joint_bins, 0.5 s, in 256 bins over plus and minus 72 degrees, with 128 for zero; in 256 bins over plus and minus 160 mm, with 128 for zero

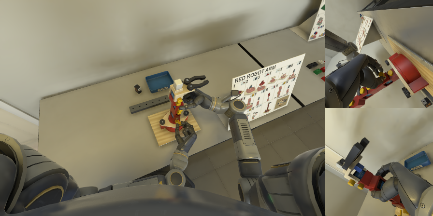R joints 78 17 -79 85 108 -77 -3, 399 -54 960, -40 91 1, 91 40 3, 42, tips 16 14 125, 25 71 125, 6 71 125, -10 43 56, -22 42 51. L joints -24 -9 -50 87 -93 -57 6, 338 -74 844, 93 35 -12, -34 94 9, 9, tips 15 -34 124, 24 -60 125, 5 -57 124, -10 -43 56, -22 -42 51. Torso joints 597. Base. Head 2 61. Camera 97 1 1440, 48 2 -87, 3 -100 0

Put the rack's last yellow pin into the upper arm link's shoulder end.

128 128 128 128 128 128 128 73 128 128 128 128 128 128 128 128 128 128 128 128 128 128 128 127 127 132 128 122 132 131 0 128 128 128 128 128 128 128 128 128 128 128 128 128 128 128 128 128 128 128 128 128
